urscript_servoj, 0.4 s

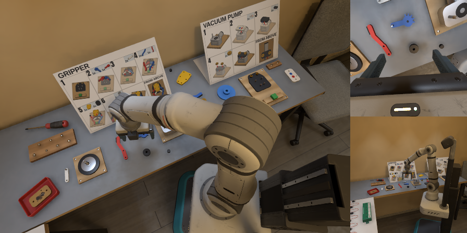R joints 25 4 125 1 51 52, 404 -158 922, 1 1 -100, -98 -22 -1, 99. Torso joints 380. Base. Camera 196 114 1651, 10 -46 -88, -99 -14 -3
servoj([0.4362, 0.0685, 2.1761, 0.0120, 0.8929, 0.9099])
rq_move(25)
set_torso([0.380])
set_base([0.000, 0.000, 0.0000])

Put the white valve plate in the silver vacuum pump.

servoj([0.6972, -0.0179, 2.2749, 0.0014, 0.8869, 0.8427])
set_base([0.000, 0.000, 0.0002])
